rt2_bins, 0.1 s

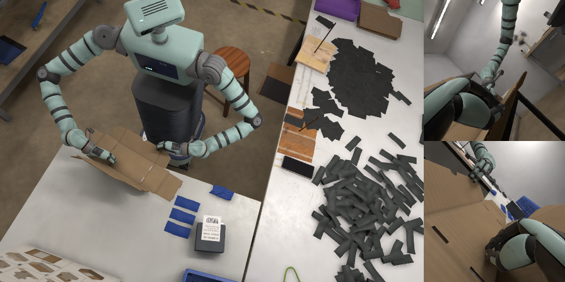R 511 -90 761, 5 31 -95, 13 94 31, 0, tips 14 41 101, 18 51 106, 4 44 103. L 383 102 783, 16 -65 -74, -19 72 -67, 0, tips 22 -43 99, 17 -52 105, 4 -49 104. Base. Camera 819 378 1992, -42 -4 -91, -30 95 10

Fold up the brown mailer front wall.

0 128 128 128 128 128 128 221 128 126 128 128 127 127 128 128 128 134 132 127 127 128 124 255 128 128 128 128 127 128 128 128 128 128 128 128
